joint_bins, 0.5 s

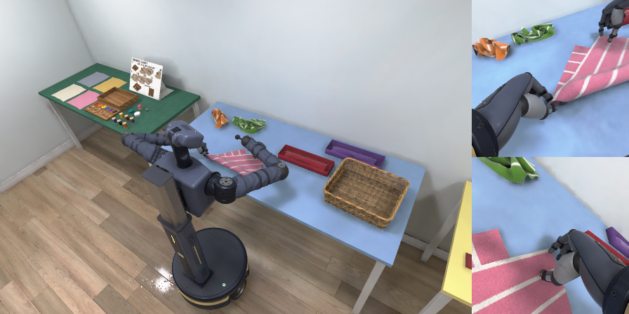R joints 76 26 -84 98 41 -85 80, 587 -62 16, 0 0 -100, 99 -13 0, 25, tips 15 19 125, 15 74 125, 6 43 74, -10 40 66, -21 39 60. L joints 35 87 -55 140 48 -41 75, 399 227 29, 0 -42 -91, -100 0 0, 0, tips 15 -40 125, 16 -53 126, 7 -45 63, -10 -43 56, -22 -42 51. Torso joints 583. Base. Camera -560 -869 1336, 55 48 -69, 58 -81 -10

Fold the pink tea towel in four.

125 127 128 126 126 129 128 66 128 128 128 128 128 128 128 128 128 128 128 128 128 128 128 128 127 128 128 129 128 127 0 128 128 128 128 128 128 128 128 128 128 128 128 128 128 128 128 128 128 128
